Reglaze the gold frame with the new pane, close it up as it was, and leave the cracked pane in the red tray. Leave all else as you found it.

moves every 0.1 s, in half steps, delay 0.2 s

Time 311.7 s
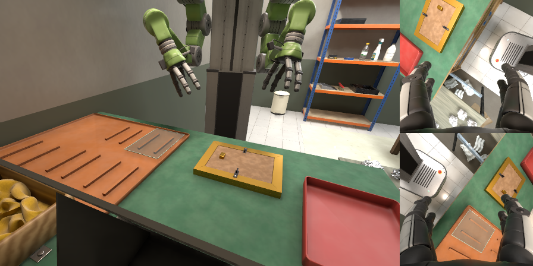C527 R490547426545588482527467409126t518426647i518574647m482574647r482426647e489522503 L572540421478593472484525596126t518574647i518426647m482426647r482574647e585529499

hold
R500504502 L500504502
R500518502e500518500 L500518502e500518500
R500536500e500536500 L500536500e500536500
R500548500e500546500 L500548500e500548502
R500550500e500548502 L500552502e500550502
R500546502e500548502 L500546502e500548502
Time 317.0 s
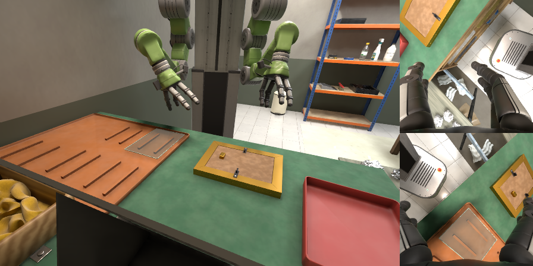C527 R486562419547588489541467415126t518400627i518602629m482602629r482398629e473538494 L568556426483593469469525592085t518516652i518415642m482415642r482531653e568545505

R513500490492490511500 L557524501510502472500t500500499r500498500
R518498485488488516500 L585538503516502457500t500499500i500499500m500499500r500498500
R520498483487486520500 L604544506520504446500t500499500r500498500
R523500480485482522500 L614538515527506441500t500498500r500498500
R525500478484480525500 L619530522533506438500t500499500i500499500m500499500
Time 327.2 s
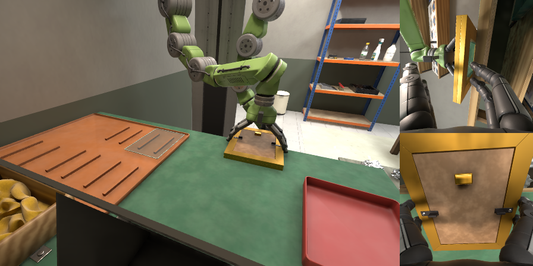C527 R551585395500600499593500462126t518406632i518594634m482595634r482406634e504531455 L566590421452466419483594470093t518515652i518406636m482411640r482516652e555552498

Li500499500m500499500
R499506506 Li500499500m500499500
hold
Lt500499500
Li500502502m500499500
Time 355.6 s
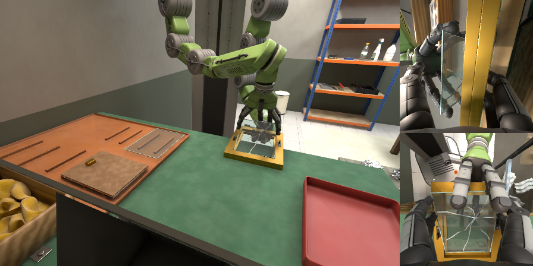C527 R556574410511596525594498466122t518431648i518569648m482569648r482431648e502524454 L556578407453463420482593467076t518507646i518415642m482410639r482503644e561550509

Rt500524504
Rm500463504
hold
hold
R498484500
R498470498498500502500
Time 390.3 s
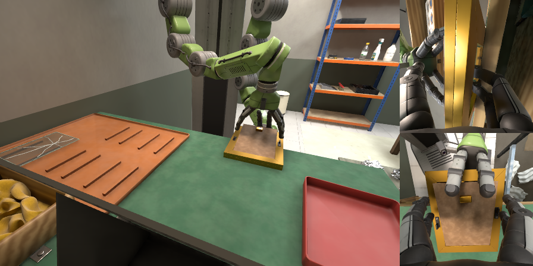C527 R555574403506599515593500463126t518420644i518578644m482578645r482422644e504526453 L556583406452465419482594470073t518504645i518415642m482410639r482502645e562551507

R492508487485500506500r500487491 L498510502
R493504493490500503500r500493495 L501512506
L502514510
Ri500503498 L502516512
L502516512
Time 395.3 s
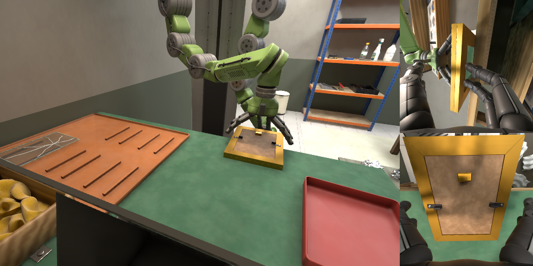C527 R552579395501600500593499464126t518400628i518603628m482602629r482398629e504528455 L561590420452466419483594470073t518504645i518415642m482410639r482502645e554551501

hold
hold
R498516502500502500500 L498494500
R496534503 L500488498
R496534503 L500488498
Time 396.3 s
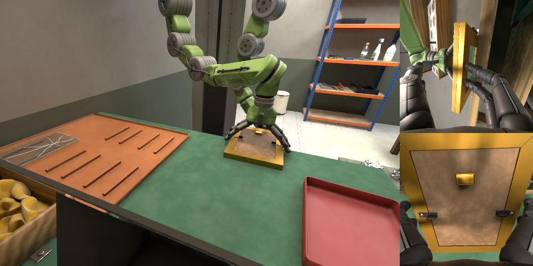C527 R552586395500600500593500463126t518400628i518603628m482602629r482398629e503531455 L562588420452466419482594471073t518504645i518415642m482410639r482503645e553551502

Rt500504503i500497502m500497502r500503502
Rt500506506i500494504m500494504r500506504
Rr500506504
Rt500501501i500498501m500494503r500506503
Rt500504502i500495504m500495504r500505504
Rt500512506i500483510m500484510r500516510 Lt500499499
Rt500520510i500470516m500472515r500529515
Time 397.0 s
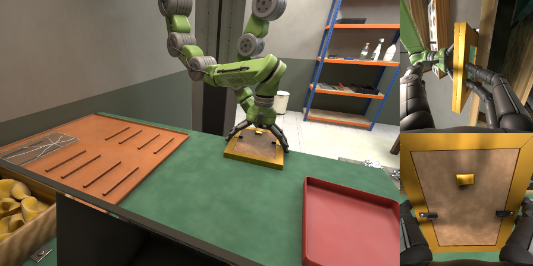C527 R552586395500600500593500463126t518404631i518598631m482598632r482403632e503531455 L562588420452466419483594470074t518505645i518415642m482410639r482504645e553551502

Rt500521511i500467516m500468516r500533516
R498502498t500520510 L498498498
R491502483i500469515 L491498483
R485502468 L485498468t500500501
R482504460t500520510 L481498458
R481504458 L481498458t500500502
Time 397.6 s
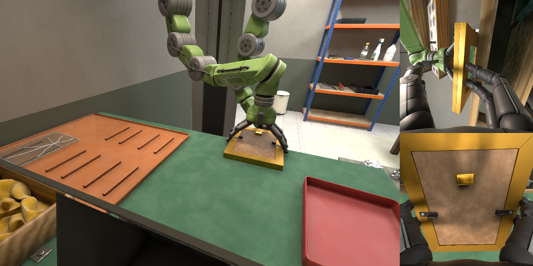C527 R551586393500600500593500464126t518406632i518596633m482596633r482404633e503530453 L560588417452465419483594470074t518505645i518415642m482410639r482504646e557551504

R480502459 L484496462
R480502461 L485496468
R481504469500490500500 L489498483
R483502478500480500500 L495498497
R485502484500470500500
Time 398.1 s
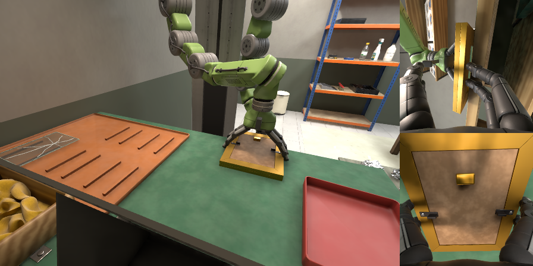C527 R546586382500600500594500465126t518406632i518596633m482596633r482404633e503526446 L556588407452465419482594470075t518506647i518415642m482410639r482506646e563552503

R488502488500464500500
R488502488500460502500
R486502488500460502500 L501500504t500499498
R486502488500460500500 L503504510
R488502490500460500500 L507508517
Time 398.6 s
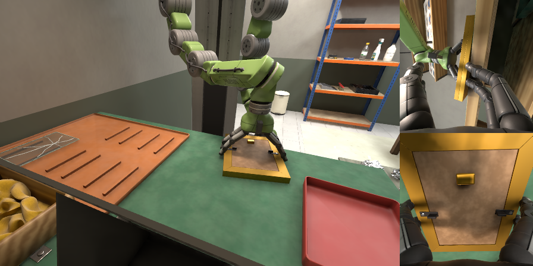C527 R543586377500600500600500493126t518407633i518596633m482596633r482405633e502524443 L556588407452466419483594471074t518505647i518415642m482410639r482506647e563552503

R488502490500458502500 L508508527
R486502488500458502500 L511508531
R486502488500458502500 L512504537
R486502488500460502500 L514502538
R488502490500460502500 L514500540
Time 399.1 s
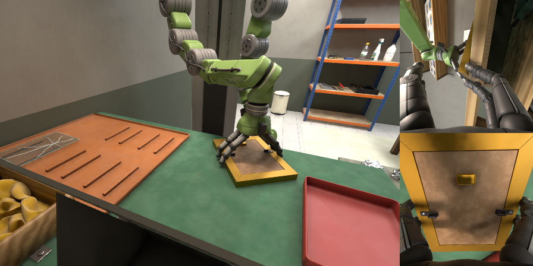C527 R540586374501600500596500528126t519407633i518596633m482596633r482405634e501522441 L559590413452466419483594470073t518504645i518415642m482410639r482503645e559552503

R488502490500458502500t499520510m500470514r500530514 L514498540
R488502490500458502500 L514498538
R486504490498460502500 L511500533
R486504490498460502500 L505500519
R486504488500458502500t500519509i500470514m500471514r500528513 L501498508
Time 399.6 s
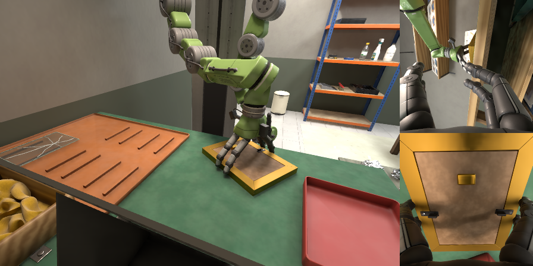C527 R537586370501600500582499557126t518407633i518596633m482596633r482405634e501520439 L563590422453466419483594471073t518504645i518415642m482410639r482502645e553551500

R486504488500458502500
R486504490498460500500
R486504490498460500500i500471514m500472514r500527513
R488504490498462502500
R491504493498468502500
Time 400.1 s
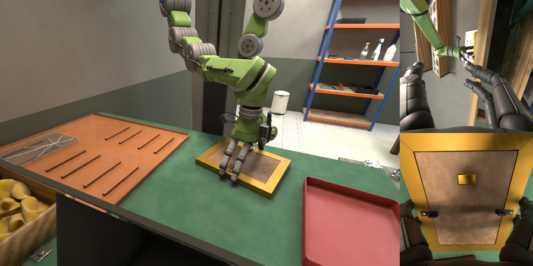C527 R534586366501600500555500584126t519407633i518596633m482596633r482405634e500518436 L564590425452466419483594470073t518504645i518415642m482410639r482502645e552551498

R491504497498476502500t499518509r500526513
R494504499
hold
R496504503498496500500
Rr500525512
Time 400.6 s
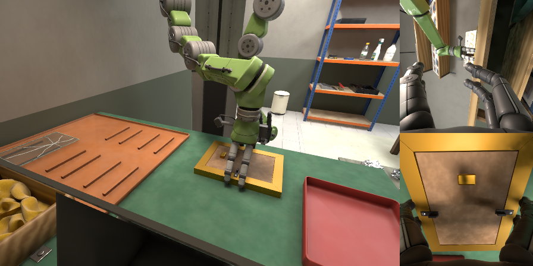C527 R533586365500600500538500592126t518407633i518596633m482596633r482405634e500517434 L564590425452466419483594470073t518504645i518415642m482410639r482502645e552551498

hold
Rt500513507i500479512m500480511r500518510
Rt500504503i500493505m500493505r500506504
R496506501t500499500i500501500m500501500r500499500
R496504503t500499498i500501499m500501499r500499499
R496500503t500498498i500501499m500501499r500498499
R498488502t500498498i500502499m500502499r500498499
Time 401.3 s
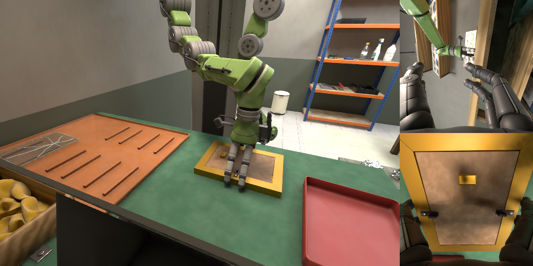C527 R532586365500600500538500593126t518405632i518599631m482599631r482403633e500517435 L564590425452466419483594470073t518504645i518415642m482410639r482502645e552551498

R498472500t500496497r500497498
R494450503t500496497i500502499e498480502 Le500500498
R484436504498504500500i500501499m500501499r500497498
R451444512496514499500t500498498
R418462517491524497500t500498499i500501499r500498499
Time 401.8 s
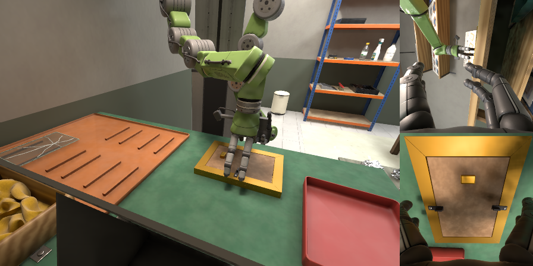C527 R531577365500600499538501593126t518401628i518601630m482601630r482400630e498515436 L564590425452466419483594470073t518504645i518415642m482410639r482502645e552551498

R398478520490530498500m500501499
R390486521490532498500
R390490521490532498500
R390490521490532498500
R390488521490532498500
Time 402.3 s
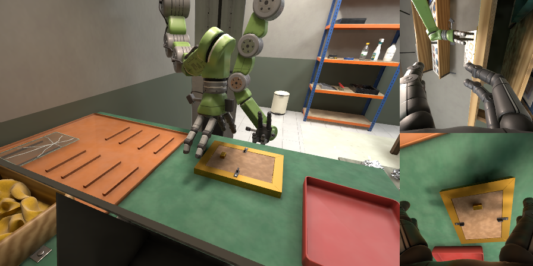C527 R505570370502599488560508579126t518399627i518602629m482602629r482397629e484524450 L563590425452466419483594470073t518504645i518415642m482410639r482502645e552551498

R392488521490534498500
R392490521488534498500
R390490521488532498500
R390490521492532499500
R392492521494534499500
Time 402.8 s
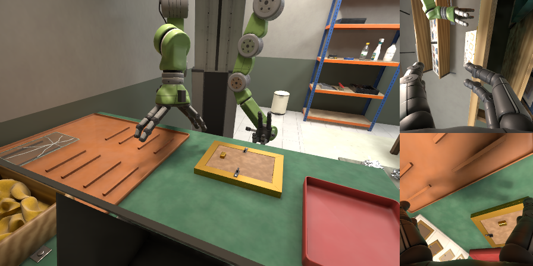C527 R476567375500597476581514557126t518399627i518602629m482602629r482398629e474530463 L563590425452466419483594470073t518504645i518415642m482410639r482502645e552551498

R392496519495534497500
R392498519497532496500
R392500519502532498500
R392502519504534497500
R392506519508534497500e469488484
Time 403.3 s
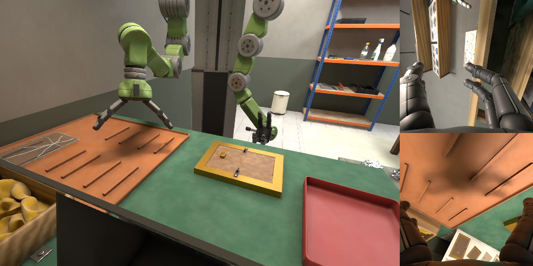C527 R447566380496596474595512529126t518399627i518602629m482602629r482398629e467532467 L563590425452466419483594470073t518504645i518415642m482410639r482502645e552551498

R394508518510532497500e464482477
R394508518509532495500e459482472
R394508518511532494500e455482468
R394508518512532496500e450480467
R394508518512532496500e447478468
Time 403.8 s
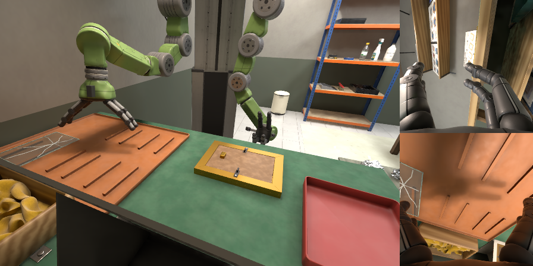C527 R418569385495599484600505500126t518399627i518602629m482602629r482398629e456527461 L563590425452466419483594470073t518504645i518415642m482410639r482502645e552551497

R394508518511532494500e441474469
R394506518509532495500e436470467
R397506518510532497500e435466470
R405506516510530497500
R425504513508522497500
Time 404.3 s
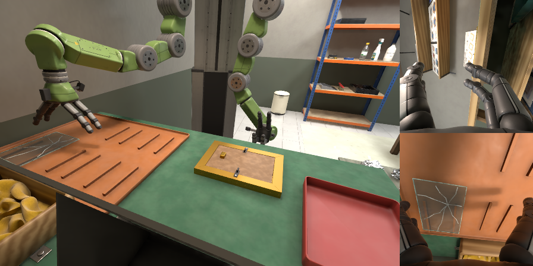C527 R389572390498600496596500471126t518399627i518602629m482602629r482398629e439520452 L563590425452466419483594470073t518504645i518415642m482410639r482502645e552551498

R449502510504514499500
R475500506502508502500
hold
hold
hold
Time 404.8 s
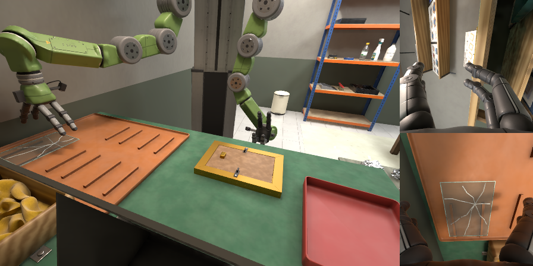C527 R377573393500600500591500459126t518399627i518602629m482602629r482398629e430514448 L563590425452466419483594470073t518504645i518415642m482410639r482502645e552551498

hold
hold
hold
hold
R502496502
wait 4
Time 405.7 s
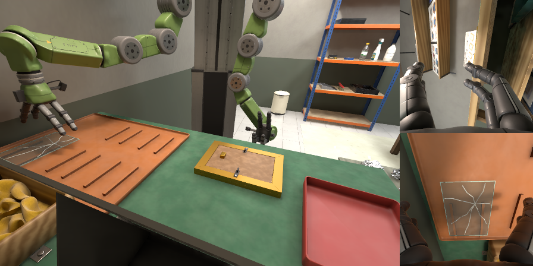C527 R377573392500600500591500459126t518399627i518602629m482602629r482398629e430514448 L563590425452466419483594470073t518504645i518415642m482410639r482502645e552551498

hold
R504498501
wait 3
R505504503t500506505i500494504m500494504r500507504
R507512505t500511509i500488507m500488507r500513507
R507516507t500511509i500487508m500487508r500512507
R507516505t500511509i500488508m500488508r500511507
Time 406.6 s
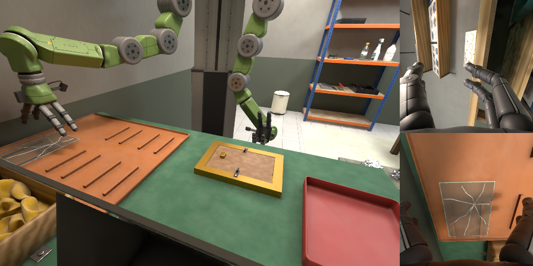C527 R377574393500600500591500459126t518404632i518597632m482597632r482404633e431515448 L563590425452466419483594470073t518504645i518415642m482410639r482502645e552551498

R507514505t500513509i500489508m500489508r500511508
R507514505t500513508i500488508m500488508r500512508
R505516507t500504502i500496502m500496502r500504502
R505516507t500506502i500489504m500488504r500511504
R505514505t500498499i500497502m500497502r500503502
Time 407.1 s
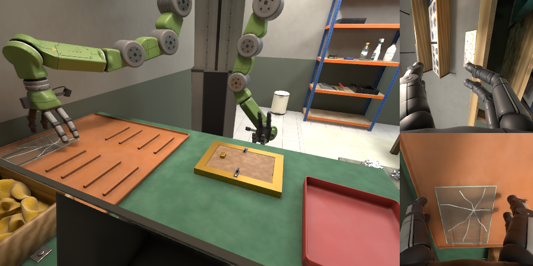C527 R379578394500600500591500459126t518421644i518581643m482581643r482419643e432518449 L563590425452466419483594470073t518504645i518415642m482410639r482502645e552551498

R502512502t500501501i500498502m500498502
R502512502t500501501i500499501m500500501r500501501
R502512502t500501501m500498501
Rt500511504i500482506m500482506r500518506
Rt500502501i500499501m500499501r500501501
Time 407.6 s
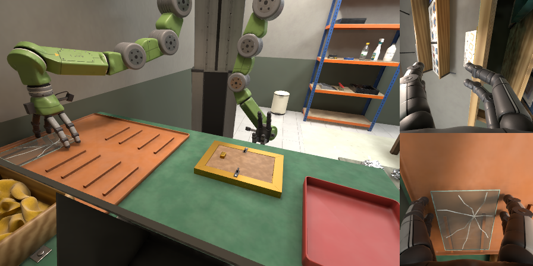C527 R379583394500600500591500459126t518423645i518576645m482576646r482424645e432520450 L563590425452466419483594470073t518504645i518415642m482410639r482502645e552551498

Rm500502499
Ri500506498m500506498r500495498
Rt500501500i500499499m500500499r500501499
Rt500506500i500495500m500495500r500505500
Rt500506500m500495500r500506500
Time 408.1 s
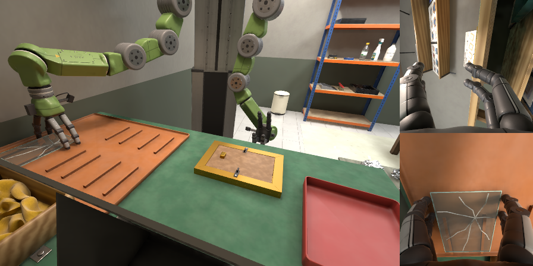C527 R379583394500600500591500459126t518427646i518573647m482573646r482427646e432520450 L563590425452466419483594470073t518504645i518415642m482410639r482502645e552551498

Rt500505500i500495500m500495500r500505500
Rt500504502i500492503m500492503r500508503
Rt500514504i500476505m500476505r500523505
Rt500525505i500461505m500462505r500538505
Rt500527504i500460504m500460504r500541504
Ri500459503m500460503r500541503
hold
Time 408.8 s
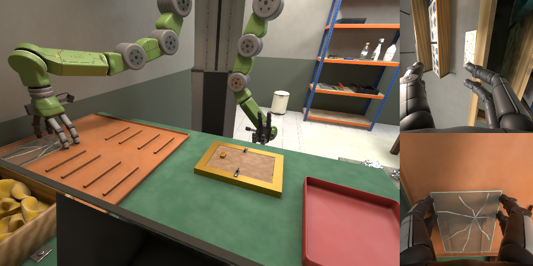C527 R379583394500600500591500459121t518431647i518568647m482568647r482432647e432520450 L563590425452466419483594470073t518504645i518415642m482410639r482502645e552551498

Ri500460503
R502494502t500525504i500461504m500462504r500539504
R502472502
R506450501t500524504i500463504m500463504r500538504
R530442497498500500500
R556446495496500499500
R582460492494500499500
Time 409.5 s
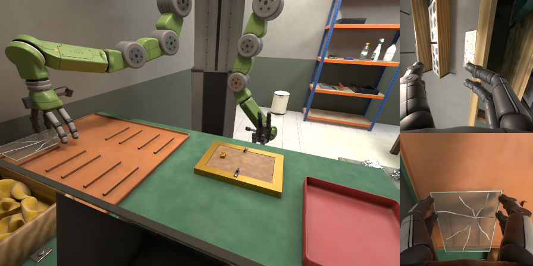C527 R381575394500600499591500459121t518431647i518568647m482568647r482431647e434519451 L563590425452466419483594470073t518504645i518415642m482410639r482502645e552551498

R599476487494502501500
R607486486494502501500
R609486485494500499500
R609486485494500499500
R607486486492502499500
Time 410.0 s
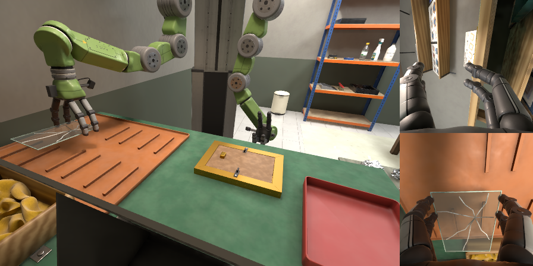C527 R403569390498600494591499458121t518431647i518568647m482568647r482431647e446523455 L563590425452466419483594470073t518504645i518415642m482410639r482502645e552551498

R607486486492502499500
R607486488494500499500
R607488486496500499500
R608490481496500499500e535504505
R606492480e532500499
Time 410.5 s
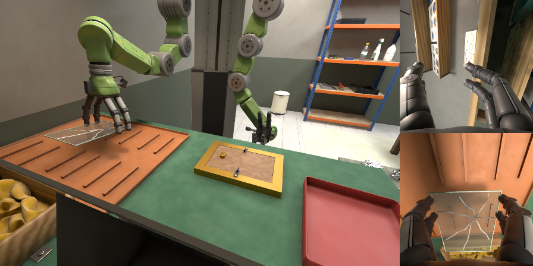C527 R434565385497599487590497457121t518431647i518568647m482568647r482431647e461529461 L563590425452466419483594470073t518504645i518415642m482410639r482502645e552551498

R606494480500500498500e531498493
R604498478e528498486
R604498476502502498500
R601500474504502497500
R601502472506500497500
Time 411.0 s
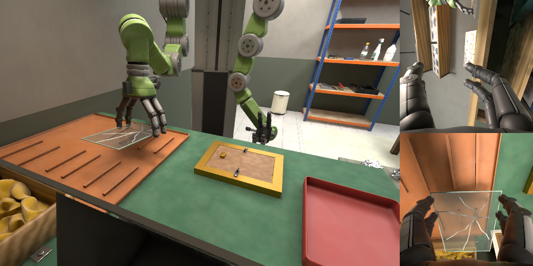C527 R463564378497599487590497456121t518431647i518568647m482568647r482431647e470528458 L563590425452466419483594470073t518504645i518415642m482410639r482502645e552551498

R601506470506500497500
R602508468508500497500
R600508468507500495500
R600506468507502495500
R600508468508502497500
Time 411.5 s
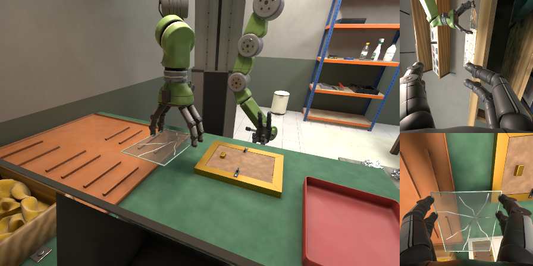C527 R490566369499600494590498455121t518431647i518568647m482568647r482431647e479525446 L563590425452466419483594470073t518504645i518415642m482410639r482502645e552551498

R598508469508500497500
R596508469508500497500
R589506470506500497500
R569504477504500497500
R546502485501502496500
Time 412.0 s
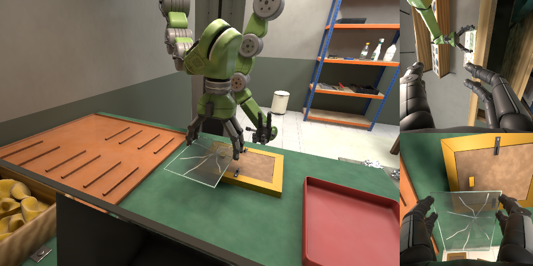C527 R516569361501600503589501454121t518431647i518568647m482568647r482431647e492516432 L563590425452466419483594470073t518504645i518415642m482410639r482502645e552551498

R521498493
R504498499500500498500
hold
hold
hold
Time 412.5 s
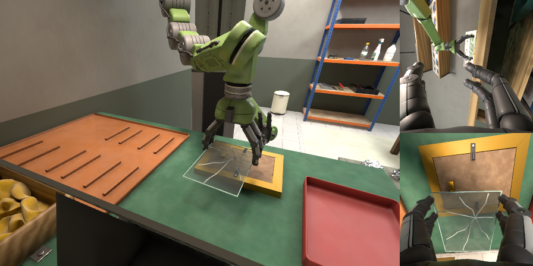C527 R523569358502600505589500454121t518431647i518568647m482568647r482431647e496512428 L563590425452466419483594470073t518504645i518415642m482410639r482502645e552551498

hold
R496498501
hold
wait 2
B501502500
B505509500
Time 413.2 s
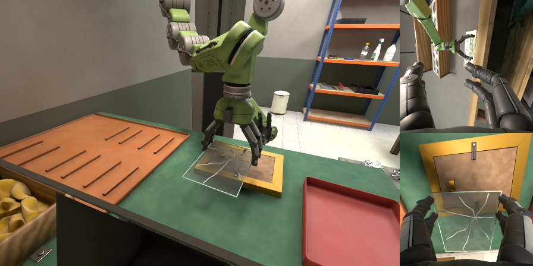C527 R522569358502600505589500454121t518431647i518568647m482568647r482431647e495512428 L563590425452466419483594470073t518504645i518415642m482410639r482502645e552551498

B511520500
Rt500523504i500464504m500464504r500537504 B517531500
B522540500
B526548500
B528553500
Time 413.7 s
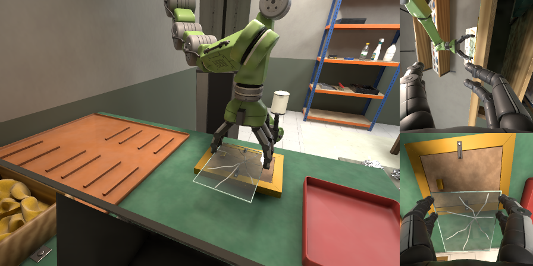C527 R534569351503600505589500454121t518431647i518568647m482568647r482431647e507512420 L575590418452466419483594470073t518504645i518415642m482410639r482502645e564551490

B530556500
B531558501
B530556501
B528553500
R496498503 B526549500
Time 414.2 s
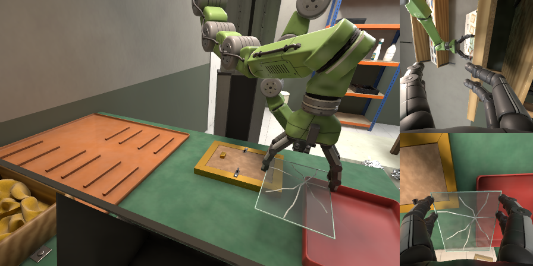C527 R564569333502600505589500454121t518431647i518568647m482568647r482431647e536512403 L605590400453466419483594470073t518504645i518415642m482410639r482502645e593551473

B522542500
B518533500
B512523500
B507512500
hold
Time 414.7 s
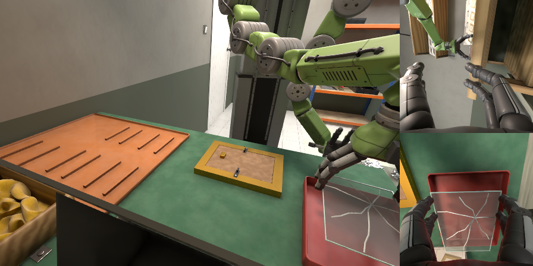C527 R584570321502600505589501454121t518431647i518568647m482568647r482431647e556513391 L625591387453466419482594471073t518504645i518415642m482410639r482502645e612551461

hold
hold
hold
hold
hold
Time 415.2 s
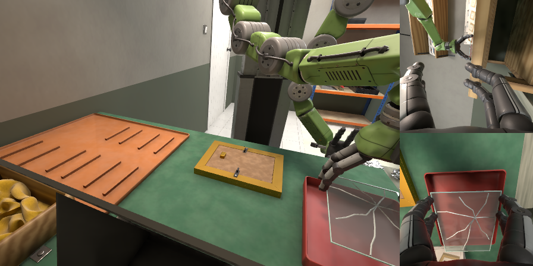C527 R584569321503600505589500454121t518431647i518568647m482568647r482431647e557512391 L625590388452466419483594470073t518504645i518415642m482410639r482502645e613551460

hold
hold
hold
R497514505
R497530507500498500500
